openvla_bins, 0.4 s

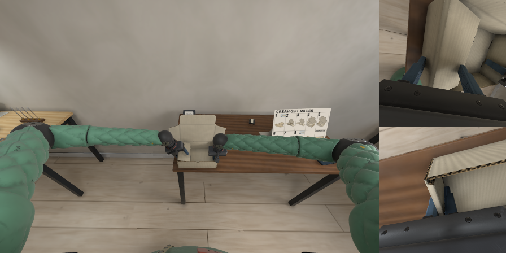R 175 217 875, 0 65 76, -100 0 0, 9. L -53 186 845, 40 59 70, 91 -29 -28, 69. Base. Head 0 41. Camera 775, 0 -75 -67

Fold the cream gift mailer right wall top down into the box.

128 128 128 128 128 128 13 127 132 132 128 116 140 128 128 128 128 128 128
